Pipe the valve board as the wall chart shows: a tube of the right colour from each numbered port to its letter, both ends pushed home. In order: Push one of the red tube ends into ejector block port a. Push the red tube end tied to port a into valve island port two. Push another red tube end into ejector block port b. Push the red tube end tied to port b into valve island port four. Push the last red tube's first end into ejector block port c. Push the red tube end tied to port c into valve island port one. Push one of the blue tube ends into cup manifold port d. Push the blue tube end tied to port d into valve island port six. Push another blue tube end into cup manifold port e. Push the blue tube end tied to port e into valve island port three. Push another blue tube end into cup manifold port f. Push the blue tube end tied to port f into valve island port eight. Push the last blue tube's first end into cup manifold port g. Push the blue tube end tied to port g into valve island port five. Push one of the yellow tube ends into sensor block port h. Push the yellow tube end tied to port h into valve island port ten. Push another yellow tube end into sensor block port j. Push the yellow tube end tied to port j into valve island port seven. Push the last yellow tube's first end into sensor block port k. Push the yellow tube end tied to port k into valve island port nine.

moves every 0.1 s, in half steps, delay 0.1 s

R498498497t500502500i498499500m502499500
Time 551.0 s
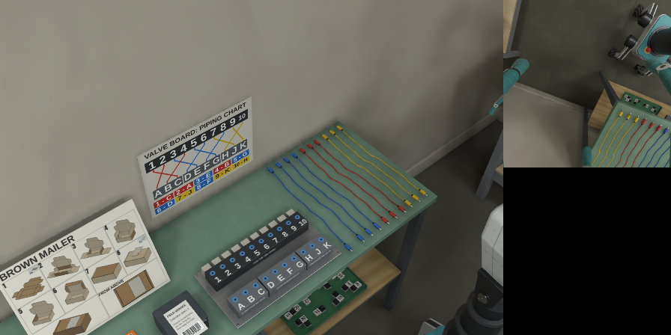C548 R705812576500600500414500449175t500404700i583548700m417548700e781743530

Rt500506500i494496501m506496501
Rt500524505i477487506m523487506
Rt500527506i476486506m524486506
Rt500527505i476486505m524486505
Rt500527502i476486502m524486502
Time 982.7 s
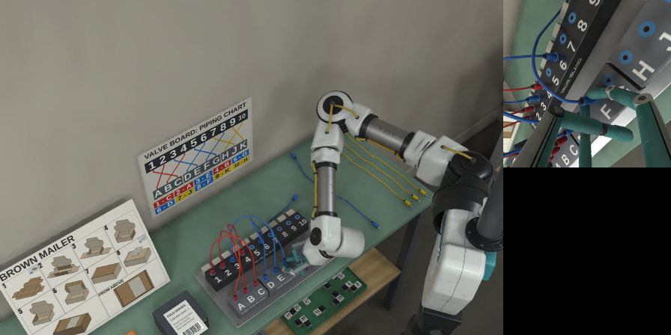C548 R518873491448579533549559436038t500554654i508502699m486504701e554771544

R502502496m505500499
hold
Rm505500499
Ri495502499
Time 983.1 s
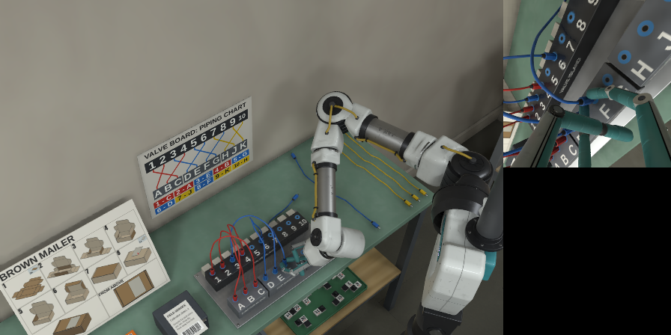C548 R518873491448579533549559436037t500554654i507501698m486503701e553771544

R501500497
hold
Ri497504502m514500498
Ri495506502m518503497
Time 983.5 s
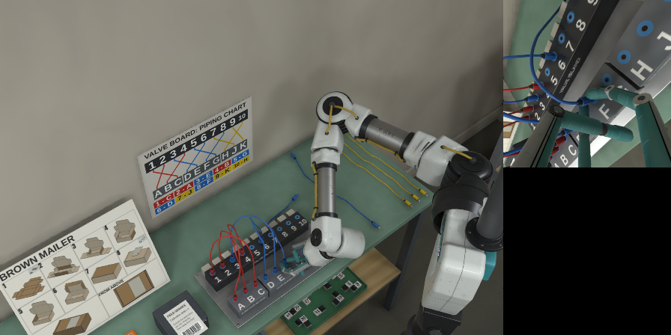C548 R518874491448579533549559436037t500554654i508501699m486503701e553772544

Ri492508502m520504496
Ri485506499m521503495
Ri480502495m522502494
Ri478499493m521502493
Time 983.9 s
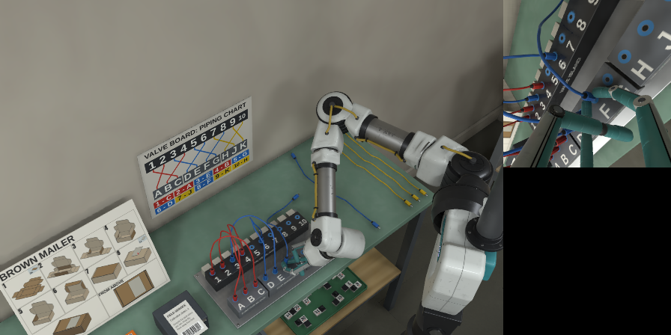C548 R518873491448579533549559436038t500554654i512508704m493504700e553771544

hold
hold
hold
hold
R498500494508500494500e483492482
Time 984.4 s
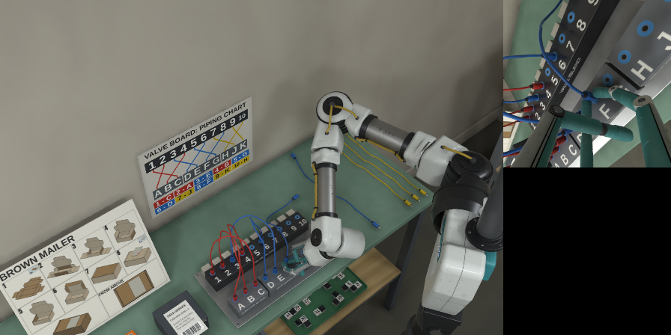C548 R518873491448579533549559436037t500554654i512508703m493503700e553771544

R496500491518500488500
R494500487525500483500
R494502487527500482500
R494502487527500482500
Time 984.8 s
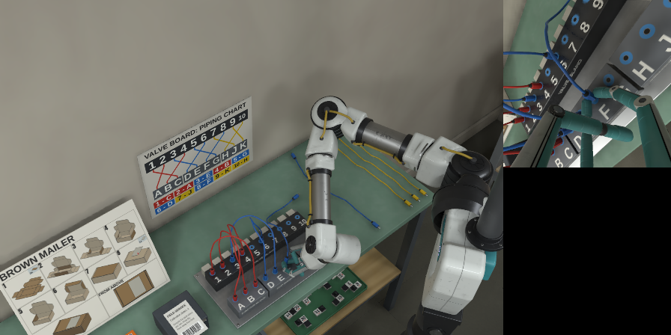C548 R518873491453579540553562442037t500554654i512509704m494503699e549771539

R494502487527500482500
R493502486528500481500
R494502487527500482500
R495500489518500488500
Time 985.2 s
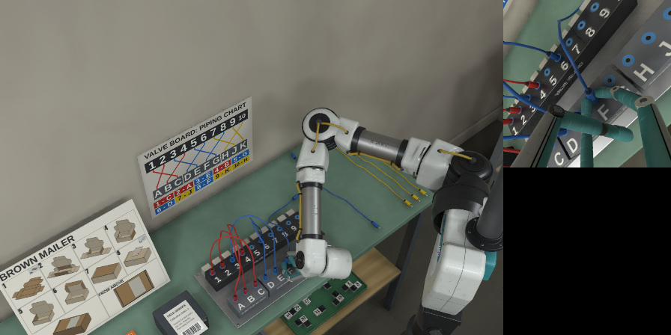C548 R517874490461576553560564452037t500554654i513511704m496502699e542772529

R497500492
hold
R501500497500500500500
hold
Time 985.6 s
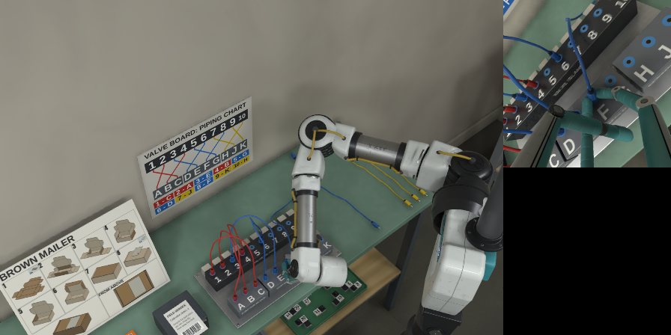C548 R517874489465574557562564456037t500554654i513512704m497502699e539773523

hold
Ri506499498m495502502
Rm493504502
Rm491505503
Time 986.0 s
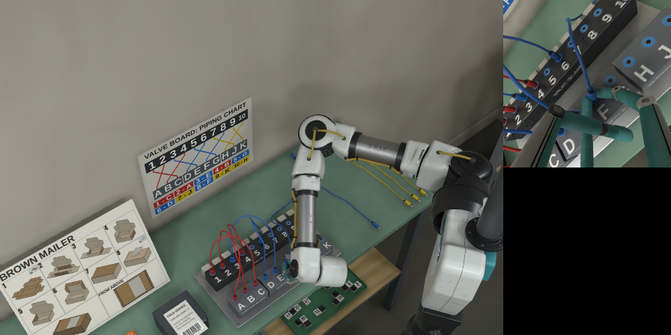C548 R517874489465574557563564456039t500554654i515512703m496502699e539773523

R501498497i502499499m494505502
Rm501500500
Rm505497499
Rm505497498
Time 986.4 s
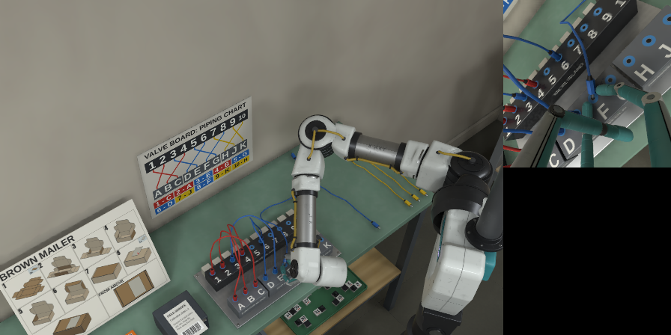C548 R517874489465574557562564455044t500554654i518511701m491506701e539773523

hold
Rm502499499
hold
hold
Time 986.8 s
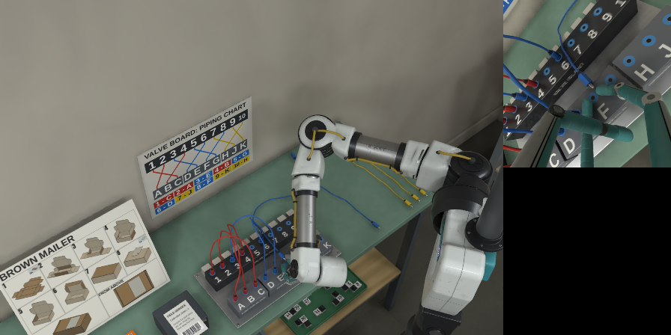C548 R517874489465574557562564455041t500554654i519511701m494503699e539773523

hold
hold
hold
hold
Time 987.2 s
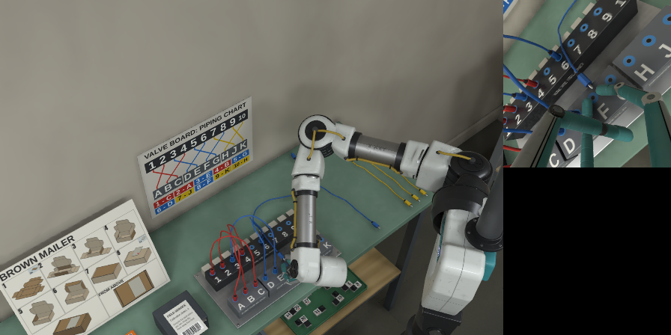C548 R517874489465574557562564455041t500554654i519511701m495503699e539773523

hold
hold
hold
hold
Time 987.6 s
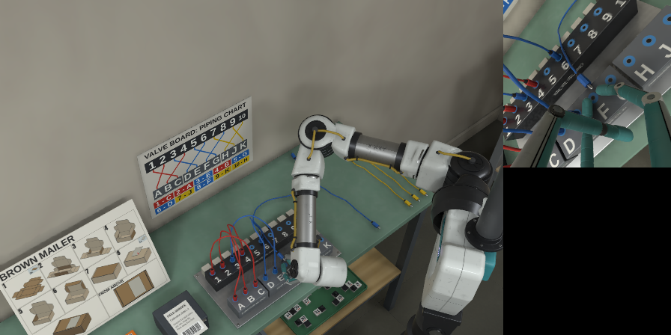C548 R517874489465574557562564455041t500554654i519511701m495503699e539773523

hold
hold
hold
hold
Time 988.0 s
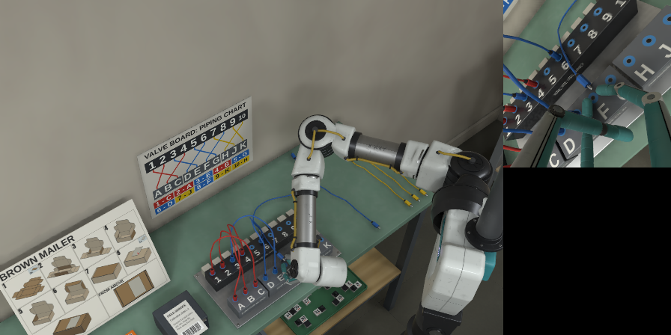C548 R517874489465574557562564455041t500554654i519511701m495503699e539773523

hold
hold
hold
hold
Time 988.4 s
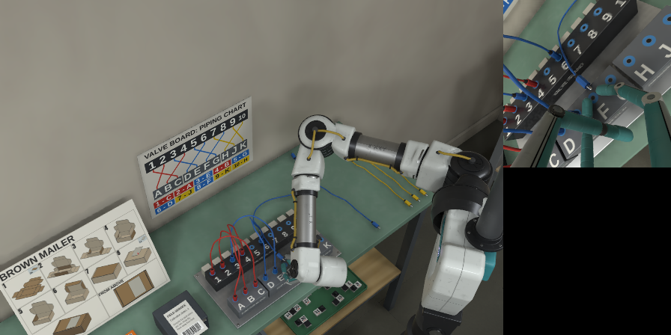C548 R517874489465574557562564455041t500554654i519511701m495503699e539773523

hold
hold
hold
hold
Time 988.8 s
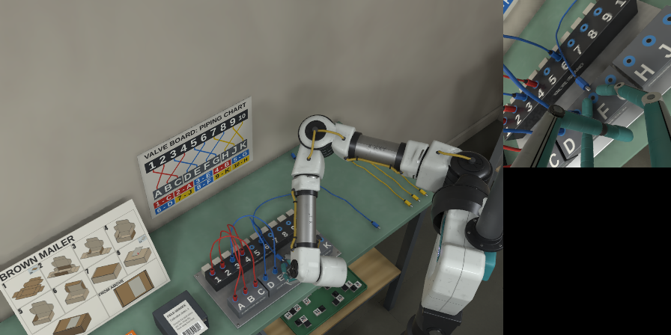C548 R517874489465574557562564455041t500554654i519511701m495503699e539773523

hold
hold
hold
hold
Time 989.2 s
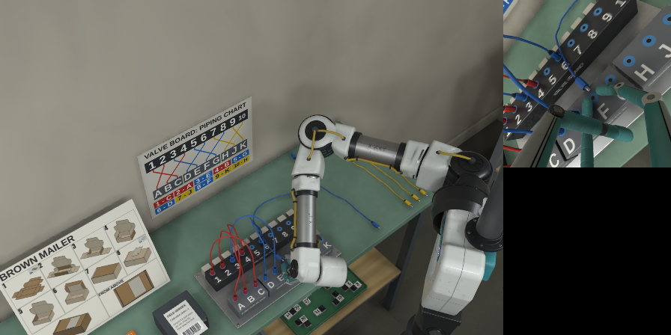C548 R517874489465574557562564455041t500554654i519511701m495503699e539773523

hold
hold
hold
hold
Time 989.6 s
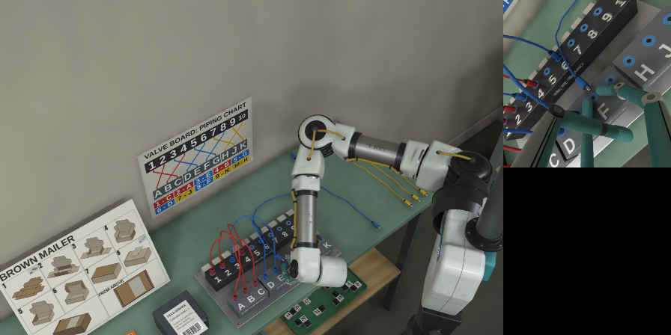C548 R517874489465574557562564455041t500554654i519511701m495503699e539773523

hold
hold
hold
hold
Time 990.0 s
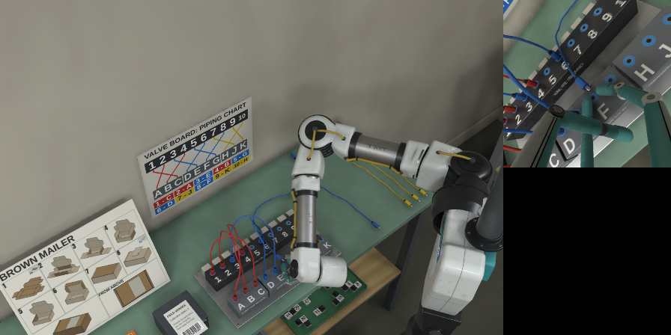C548 R517874489465574557562564455041t500554654i519511701m495503699e539773523

hold
hold
hold
hold
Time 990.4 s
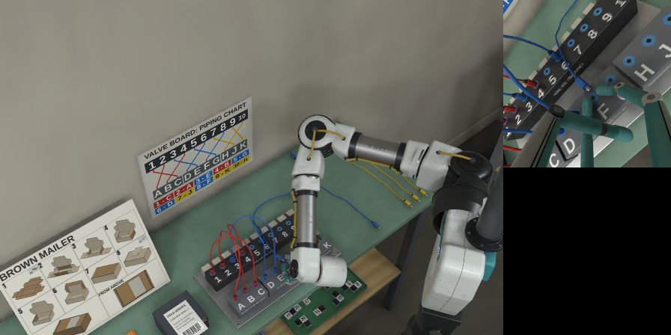C548 R517874489465574557562564455041t500554654i519511701m495503699e539773523

hold
hold
hold
hold
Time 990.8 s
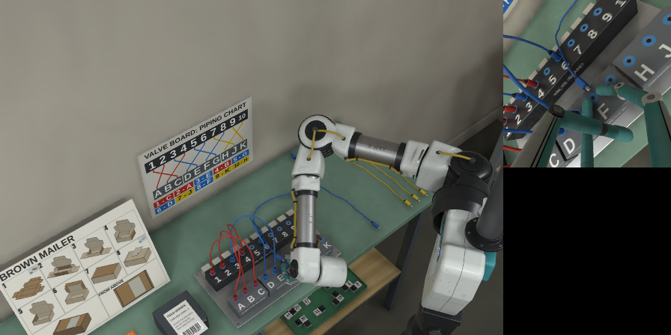C548 R517874489465574557562564455041t500554654i519511701m495503699e539773523

hold
hold
hold
hold
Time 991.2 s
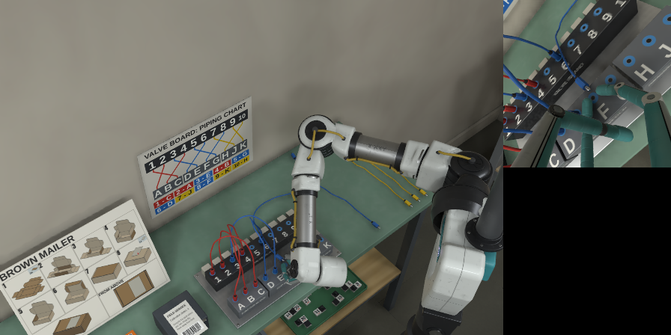C548 R517874489465574557562564455041t500554654i519511701m495503699e539773523

hold
hold
hold
hold
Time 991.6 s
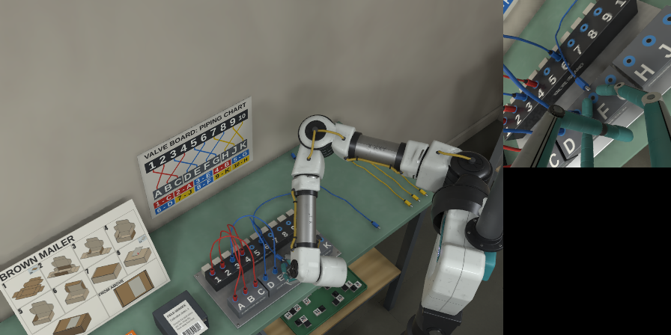C548 R517874489465574557562564455041t500554654i519511701m495503699e539773523

hold
R502496499499500498500
R504488502491498497500
R506478508479496494500e534464562
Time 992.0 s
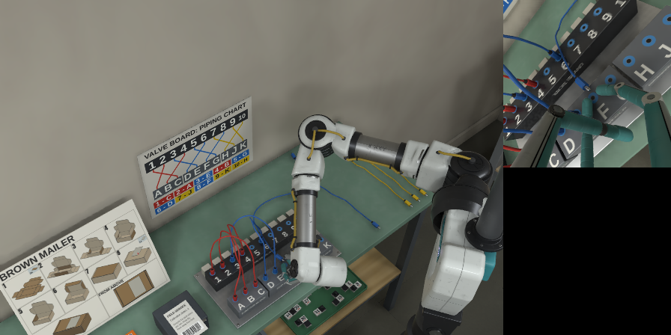C548 R517874489465574557563564455041t500554654i519511701m495503699e540773524

R505470518464492493500e566448607
R503470527452490489500e600444640
R498474537440486485500
R495482544433484482500
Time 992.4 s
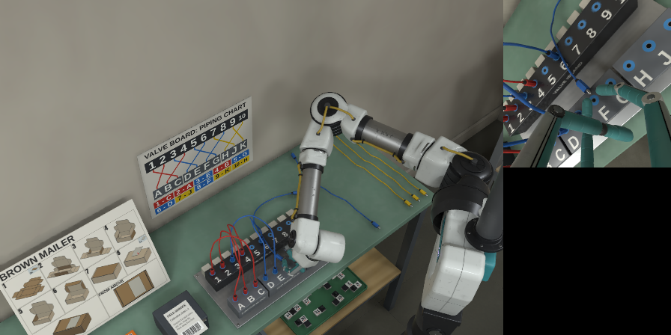C548 R518871491467586538568550446041t500554654i519511701m495503699e548766538

R489486548428484483500
R487490549427484484500
R482494545430484484500
R482498541433486487500
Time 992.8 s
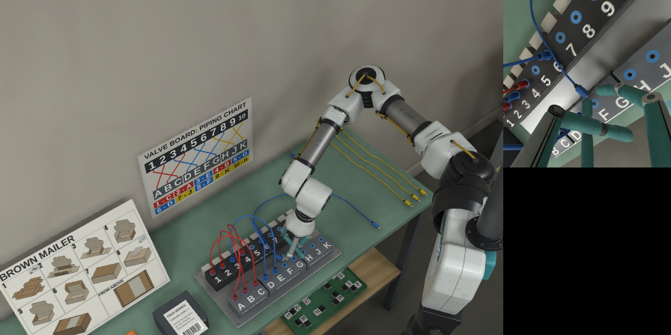C548 R517869498477597493578514439041t500554654i519511701m495503699e584765567

R480502535440486489500
R481506529447490492500
R483506521454490492500
R486508514462492494500
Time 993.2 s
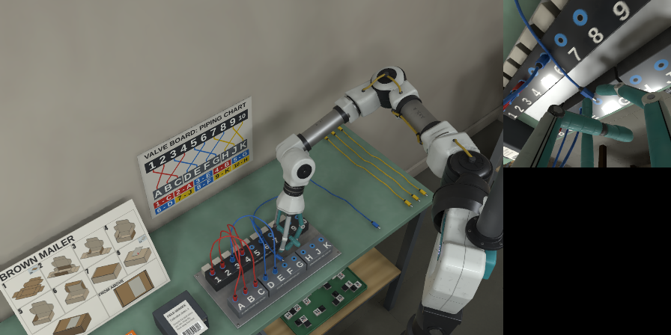C548 R514870501484592464582492443041t500554654i519511701m495503699e595772572

R488506511470492494500
R493504507476494497500
R497502502
R499500498
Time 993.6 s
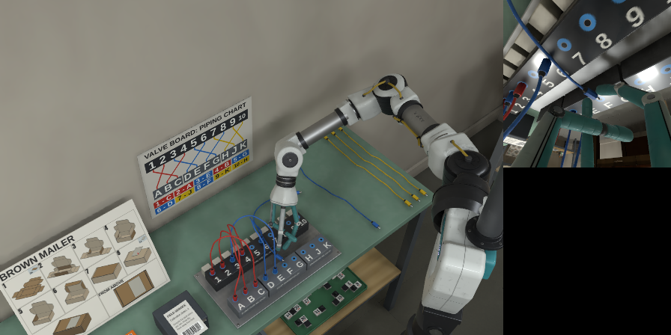C548 R512871502490585448583479449041t500554654i519511701m495503699e598779572

R501498497
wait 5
R503498498
hold
hold
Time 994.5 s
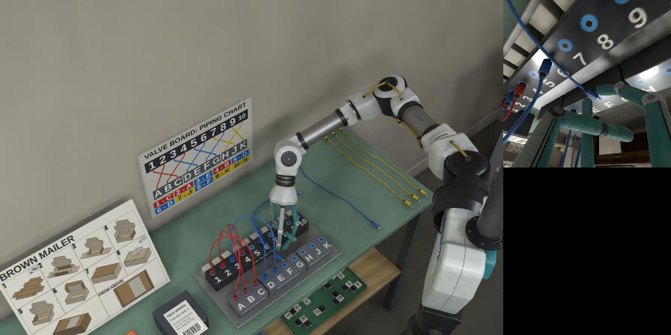C548 R512871502489584446584478450041t500554654i519511701m495503699e598780572

hold
Ri499499498m496502499
hold
Rm495503500
Rm493504501
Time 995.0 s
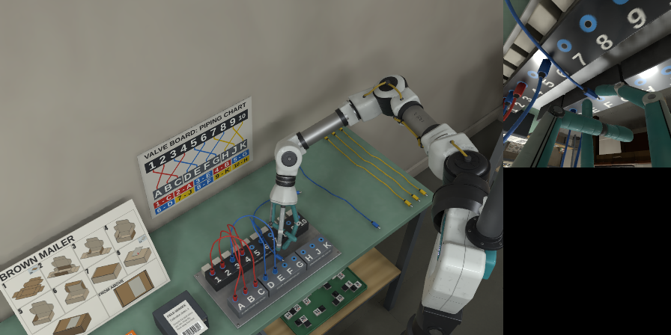C548 R512871502489584446584478450043t500554654i517510699m491505698e598780572

Rm493504501
Rm494504500
Rm497502500
hold
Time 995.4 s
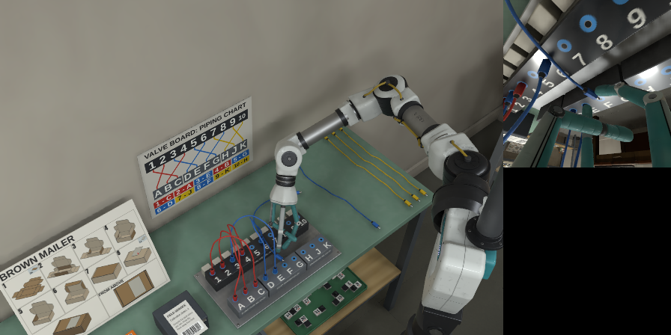C548 R512871502489584446584478450048t500554654i517510699m484510699e598780572

hold
R500502493
R499508488
R498516482
R497518481
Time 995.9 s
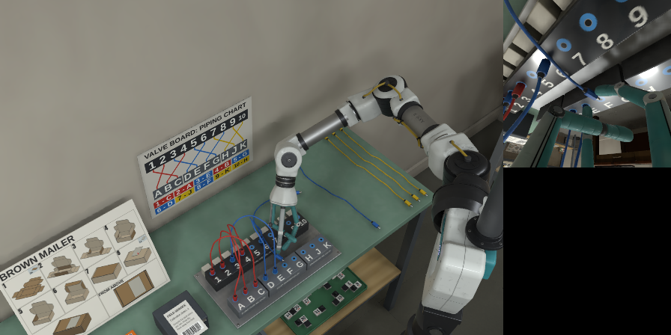C548 R512872502490584446584478450049t500554654i517510699m483510699e598781572

R498518482
R497516485
R499514488
R499510488
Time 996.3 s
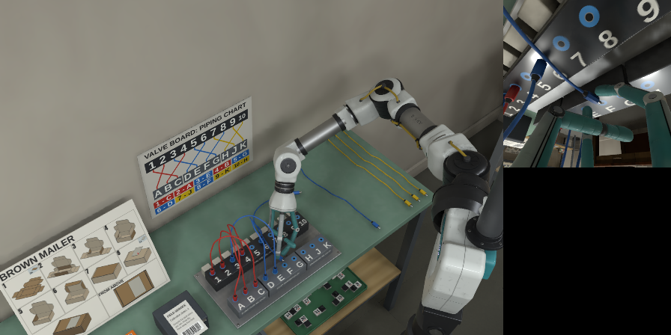C548 R512875499490584446584478450049t500554654i517510699m483510699e596783571

hold
hold
R501498497
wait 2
Ri495498501m505497501
hold
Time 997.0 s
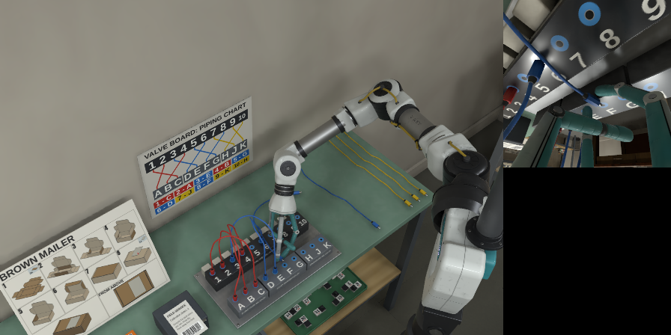C548 R511876498489584446584478450049t500554654i517510699m483510699e595783571

Ri494497500m505497500
Ri495497499m504498499
hold
Ri495497499m505497499
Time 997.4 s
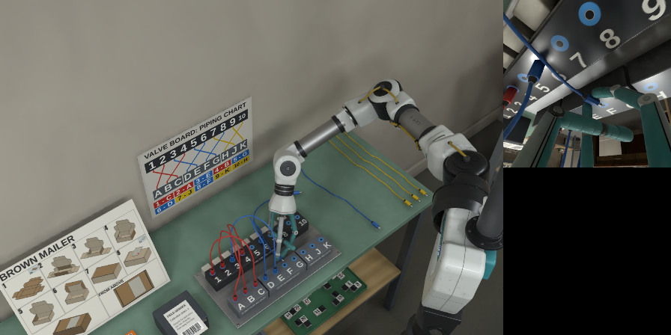C548 R511876498489584446584478450041t500554654i512507700m488507700e595783571

Ri493497499m507496499
Ri491497498
Rm508498498
Ri490500497m510500497
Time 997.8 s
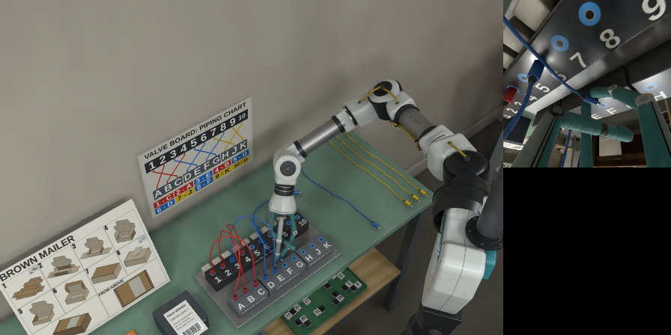C548 R511876498489584446584478450039t500554654i511504700m489504700e595783571

Ri491502497m511502497
hold
hold
R507484500506506498500e502482503
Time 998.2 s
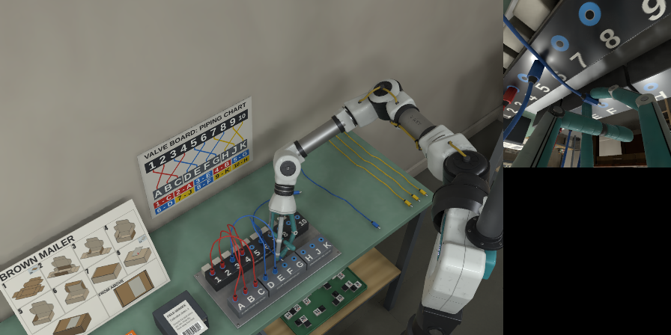C548 R511876498489584446584478450039t500554654i511506700m490506700e595783571

R514472500514512496500e504462507
R524462493524520493500
R532464483532526491500
R540470473540532488500
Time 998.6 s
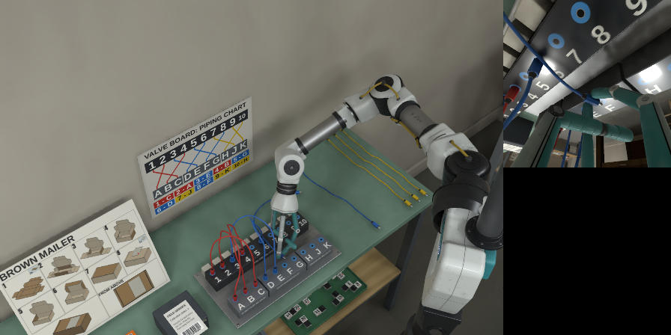C548 R514873499488588455579481442040t500554654i511507700m490507701e595775572

R546476465546536486500
R547484459549538487500
R548490456551540486500
R546498453551540486500
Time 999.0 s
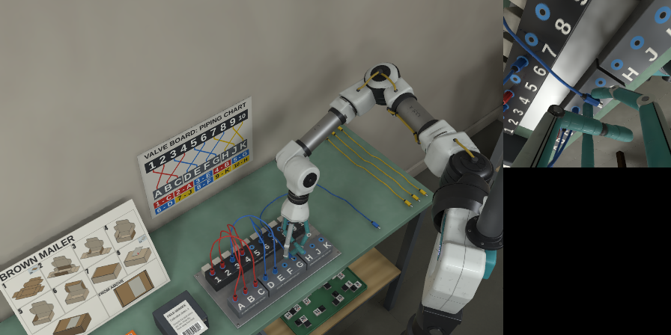C548 R520870496487597478566491426040t500554654i511507700m490507701e588766569

R543506452551542486500
R540514452550540488500e363480399
R538520453547538488500
R533526456541534490500
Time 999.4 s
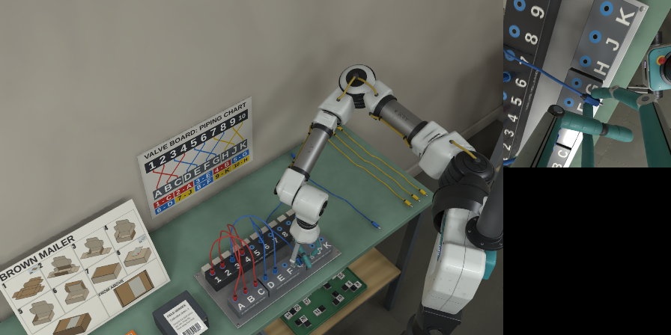C548 R528871490493599508547511412040t500554654i511507700m490507701e566759555

R530530461537530490500
R525534469529522493500
R519536478520516494500e452528438
R511534488
